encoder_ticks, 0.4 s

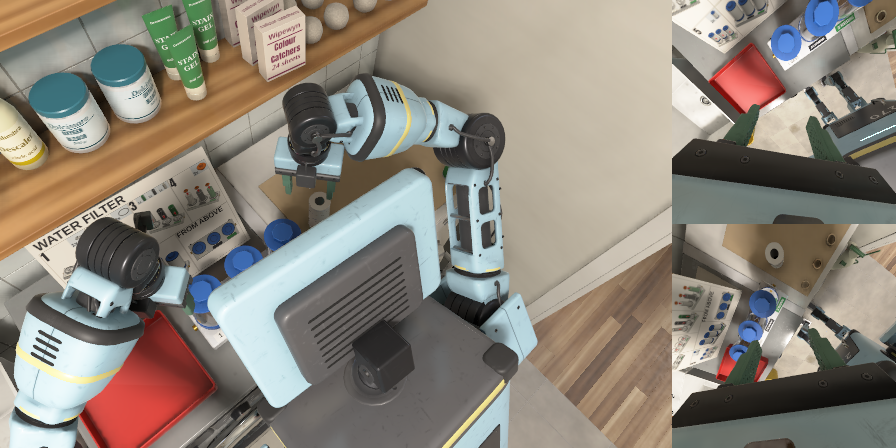R joints 160 28 -94 86 -50 109 -67, 428 -136 422, -1 0 -100, -75 -66 1, 66. L joints 156 36 -85 92 127 -115 19, 408 184 425, -1 0 -100, -74 -67 0, 66. Torso joints 417. Base. Camera 85 157 1164, 31 -34 -89, -66 -75 6
3869,2365,981,3031,1474,3286,1281,66,3820,2456,1083,3099,3492,739,2263,66,417,0,0,2048

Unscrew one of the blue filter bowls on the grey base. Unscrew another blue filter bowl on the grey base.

3897,2336,862,3029,1494,3188,1732,66,3742,2415,1092,3095,3421,781,1776,66,415,0,0,2048
